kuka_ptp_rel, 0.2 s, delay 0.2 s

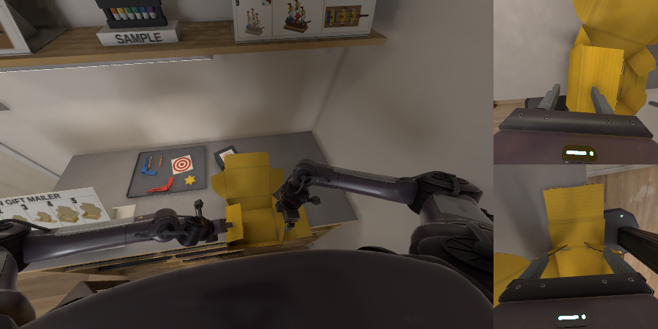R joints 44 54 -78 112 -74 -34 54, 330 -201 902, 0 0 -100, -100 5 0, 108. L joints 52 50 -105 118 -25 -38 -52, 321 59 891, 24 -36 -90, -4 -93 36, 60. Torso joints 886. Base. Head -9 54. Camera 126 -12 1587, 57 -9 -81, -15 -99 0

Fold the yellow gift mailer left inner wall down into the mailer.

R: PTP_REL {A1 0.03, A2 -0.33, A3 -0.08, A4 -0.15, A5 -0.06, A6 -0.11, A7 0.18}
L: GRIP(59.8)
